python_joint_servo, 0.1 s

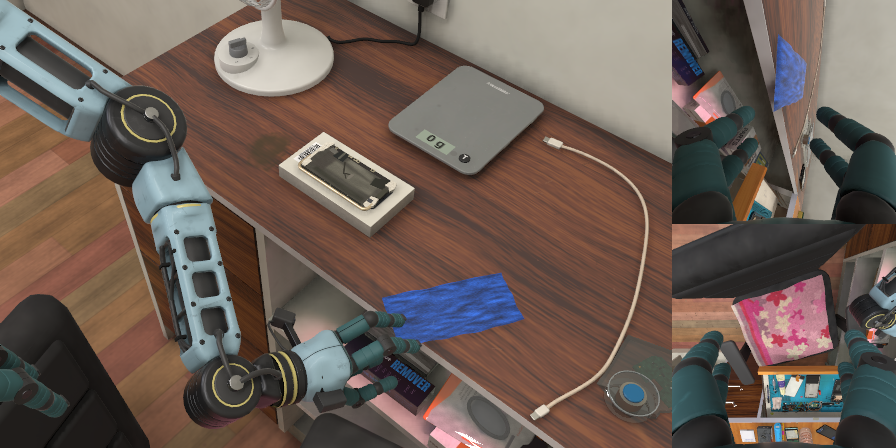R joints 105 -1 -80 50 -84 107 143, 533 12 306, 0 0 -100, 0 100 0, 112, tips 19 -66 131, 19 66 131, -19 66 131, -19 -66 131. L joints 55 28 -79 57 -2 -90 -67, 616 414 22, 35 87 -34, 13 32 94, 58, tips 19 38 131, 19 -35 131, -19 -35 131, -19 35 131. Torso joints 627. Camera 860 32 786, -43 49 -76, 75 67 1
right.servo_j([1.837, -0.018, -1.400, 0.868, -1.470, 1.866, 2.494])
right.gripper.move(0.112)
right.move_thumb(0.019, -0.066, 0.131)
right.move_index(0.019, 0.066, 0.131)
right.move_middle(-0.019, 0.066, 0.131)
right.move_ring(-0.019, -0.066, 0.131)
left.servo_j([0.959, 0.491, -1.371, 1.003, -0.031, -1.578, -1.174])
left.gripper.move(0.058)
left.move_thumb(0.019, 0.038, 0.131)
left.move_index(0.019, -0.035, 0.131)
left.move_middle(-0.019, -0.035, 0.131)
left.move_ring(-0.019, 0.035, 0.131)
torso.move(0.627)

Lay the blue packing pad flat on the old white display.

left.servo_j([0.952, 0.471, -1.374, 0.954, -0.036, -1.546, -1.161])
left.gripper.move(0.047)
left.move_thumb(0.019, 0.032, 0.131)
left.move_index(0.019, -0.028, 0.130)
left.move_middle(-0.019, -0.028, 0.130)
left.move_ring(-0.019, 0.028, 0.130)
